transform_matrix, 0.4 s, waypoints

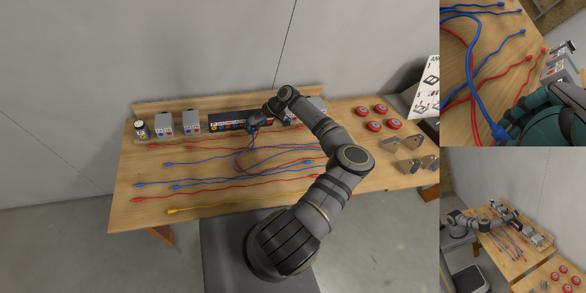R 523 -73 907, 11 0 -99, 0 100 0, 9, tips 11 27 105, 20 48 106, 5 48 105. Base. Head -9 55. Camera 12 147 1554, 57 -9 -82, -15 -99 0
matrix: -0.994 0.004 0.113 0.523 0.004 1.000 0.004 -0.073 -0.113 0.004 -0.994 0.907; gripper: 0.009; thumb: 0.011 0.027 0.105; index: 0.020 0.048 0.106; middle: 0.005 0.048 0.105
base: 0.000 0.000 0.000
head: -0.151 0.958

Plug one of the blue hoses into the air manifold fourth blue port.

matrix: -0.992 -0.028 0.121 0.526 -0.028 1.000 0.004 -0.072 -0.121 0.000 -0.993 0.907; gripper: 0.001; thumb: 0.014 0.046 0.098; index: 0.018 0.039 0.103; middle: 0.005 0.040 0.102
base: 0.001 0.000 0.000
head: -0.150 0.958
